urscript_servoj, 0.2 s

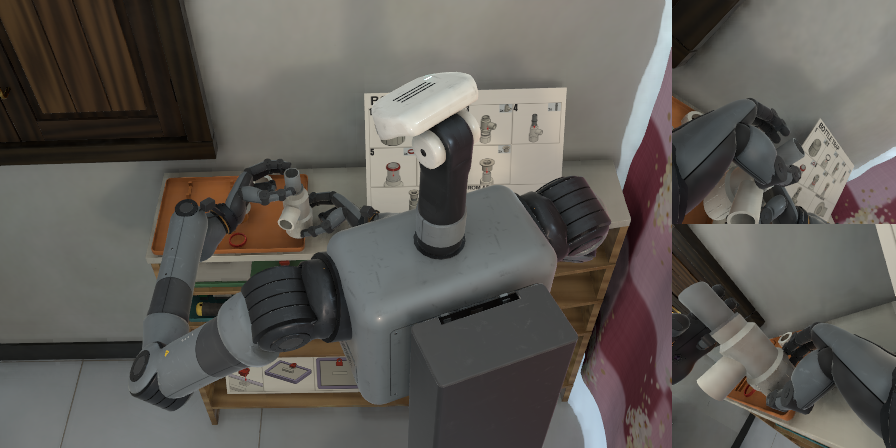R joints 22 31 -55 80 -105 -8 -137, 547 73 61, 19 93 -30, 98 -19 1, 51, tips 16 12 124, 27 80 125, 6 79 125, -14 42 57. L joints 13 45 -20 97 136 -41 3, 553 100 190, -18 -98 2, -98 18 1, 47, tips 17 -15 124, 26 -78 124, 6 -78 125, -13 -41 65. Torso joints 736. Base. Camera -551 308 1325, 63 -18 -75, -33 -94 -6
servoj([0.3794, 0.5483, -0.9537, 1.3975, -1.8294, -0.1322, -2.3893]) # right
rq_move(120) # right
set_thumb([0.016, 0.012, 0.124]) # right
set_index([0.027, 0.080, 0.125]) # right
set_middle([0.006, 0.079, 0.125]) # right
set_ring([-0.014, 0.042, 0.057]) # right
servoj([0.2197, 0.7927, -0.3508, 1.6851, 2.3751, -0.7136, 0.0498]) # left
rq_move(130) # left
set_thumb([0.017, -0.015, 0.124]) # left
set_index([0.026, -0.078, 0.124]) # left
set_middle([0.006, -0.078, 0.125]) # left
set_ring([-0.013, -0.041, 0.065]) # left
set_torso([0.736])
set_base([0.000, 0.000, 0.0000])

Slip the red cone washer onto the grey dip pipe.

servoj([0.3784, 0.5481, -0.9527, 1.3985, -1.8290, -0.1318, -2.3907]) # right
rq_move(160) # right
set_thumb([0.021, 0.050, 0.114]) # right
set_index([0.026, 0.061, 0.121]) # right
set_middle([0.005, 0.061, 0.121]) # right
set_ring([-0.013, 0.042, 0.057]) # right
servoj([0.2193, 0.8007, -0.3306, 1.6766, 2.3804, -0.7395, 0.0441]) # left
set_index([0.027, -0.078, 0.124]) # left
set_ring([-0.013, -0.040, 0.066]) # left
set_base([0.000, 0.000, -0.0003])
